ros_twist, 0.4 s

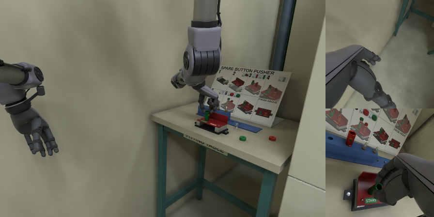R 413 -407 944, 0 0 -100, 6 -100 0, 16, tips 14 31 124, 22 61 124, 5 64 124, -12 43 56, -28 40 51. L 129 230 934, -52 -32 -79, -84 1 54, 96, tips 15 12 123, 26 -105 124, 5 -106 125, -16 -106 122, -40 -102 103. Base. Camera -488 -38 1253, 94 -15 -30, -16 -99 1

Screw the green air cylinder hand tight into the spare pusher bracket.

right_twist: {linear: {x: 0.000, y: 0.002, z: -0.002}, angular: {x: -0.01, y: -0.01, z: 1.02}}
right_gripper: {position: 0.032}
right_thumb: {thumb_x: 0.001, thumb_y: -0.024, thumb_z: 0.003}
right_index: {index_x: 0.003, index_y: 0.024, index_z: 0.003}
right_middle: {middle_x: 0.000, middle_y: 0.018, middle_z: 0.000}
right_ring: {ring_x: 0.000, ring_y: -0.003, ring_z: 0.012}
right_little: {little_x: -0.001, little_y: -0.003, little_z: 0.010}
left_twist: {linear: {x: 0.000, y: 0.000, z: 0.000}, angular: {x: 0.00, y: 0.00, z: 0.00}}
left_gripper: {position: 0.096}
left_thumb: {thumb_x: 0.000, thumb_y: 0.000, thumb_z: 0.000}
left_index: {index_x: 0.000, index_y: 0.000, index_z: 0.000}
left_middle: {middle_x: 0.000, middle_y: 0.000, middle_z: 0.000}
left_ring: {ring_x: 0.000, ring_y: 0.000, ring_z: 0.000}
left_little: {little_x: 0.000, little_y: 0.000, little_z: 0.000}
cmd_vel: {linear: {x: 0.000, y: 0.000}, angular: {z: 0.000}}
